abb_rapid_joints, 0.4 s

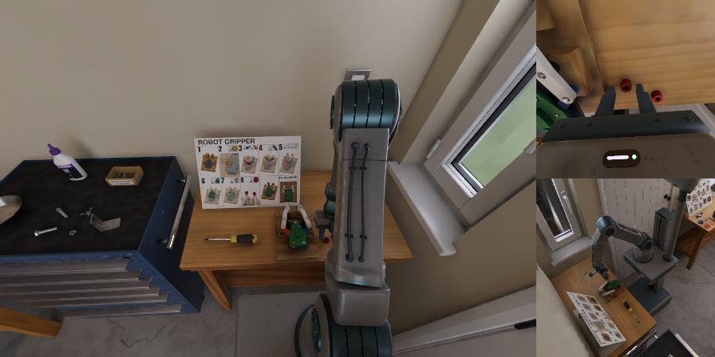R joints 4 38 -12 130 13 22 -26, 384 -94 32, -17 0 -99, -1 -100 0, 35. Torso joints 609. Base. Camera 3 146 770, 68 -3 -73, -5 -100 0
MoveAbsJ [4.4,38.4,-11.7,129.9,13.5,22.5,-26.5], vmax, fine, tool0;
g_MoveTo 34.7;
Set_torso [608.7];
Set_base [0.0,0.0,0.0];

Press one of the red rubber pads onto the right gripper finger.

MoveAbsJ [5.3,40.5,-10.7,129.5,13.9,20.6,-26.9], vmax, fine, tool0;
Set_base [0.0,0.1,0.0];
